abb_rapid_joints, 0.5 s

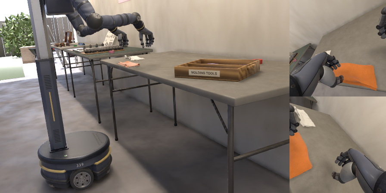R joints 21 34 -30 91 48 -54 -7, 560 -198 947, 2 9 -100, 86 51 7, 28, tips 15 25 125, 21 69 125, 4 68 126, -13 69 122, -27 71 109. L joints 22 1 -61 94 -22 -100 87, 457 -24 946, 9 -2 -100, -86 -51 -7, 28, tips 15 -25 124, 21 -68 125, 4 -68 125, -12 -69 122, -27 -71 109. Torso joints 881. Base. Camera -132 -2043 1086, 33 91 -25, 93 -35 -8
T_ROB_R: MoveAbsJ [21.2,34.0,-29.9,91.0,47.8,-53.6,-6.8], vmax, fine, tool0;
T_ROB_R: g_MoveTo 28.3;
T_ROB_R: Set_thumb [14.6,25.4,124.7];
T_ROB_R: Set_index [21.4,68.9,125.4];
T_ROB_R: Set_middle [4.2,68.5,125.6];
T_ROB_R: Set_ring [-12.5,68.7,121.9];
T_ROB_R: Set_little [-27.4,71.3,109.3];
T_ROB_L: MoveAbsJ [22.0,1.0,-61.2,94.1,-21.6,-100.2,87.1], vmax, fine, tool0;
T_ROB_L: g_MoveTo 28.4;
T_ROB_L: Set_thumb [14.6,-24.9,124.2];
T_ROB_L: Set_index [21.1,-68.4,125.3];
T_ROB_L: Set_middle [3.6,-68.2,125.2];
T_ROB_L: Set_ring [-12.4,-69.1,121.8];
T_ROB_L: Set_little [-27.2,-70.9,109.3];
Set_torso [881.0];
Set_base [0.0,0.0,0.0];

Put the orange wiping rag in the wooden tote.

T_ROB_R: MoveAbsJ [11.4,31.2,-27.8,98.0,32.7,-47.7,3.8], vmax, fine, tool0;
T_ROB_R: g_MoveTo 31.5;
T_ROB_R: Set_thumb [14.5,22.9,124.7];
T_ROB_R: Set_index [21.4,69.9,125.3];
T_ROB_R: Set_middle [4.2,69.5,125.6];
T_ROB_R: Set_ring [-12.5,70.7,122.0];
T_ROB_R: Set_little [-27.4,73.4,109.3];
T_ROB_L: MoveAbsJ [19.5,8.3,-63.6,98.3,-23.1,-93.7,86.5], vmax, fine, tool0;
T_ROB_L: g_MoveTo 37.5;
T_ROB_L: Set_thumb [15.5,-20.0,124.2];
T_ROB_L: Set_index [21.1,-73.7,125.3];
T_ROB_L: Set_middle [3.5,-74.0,125.2];
T_ROB_L: Set_ring [-12.4,-74.2,121.8];
T_ROB_L: Set_little [-27.1,-76.2,109.3];
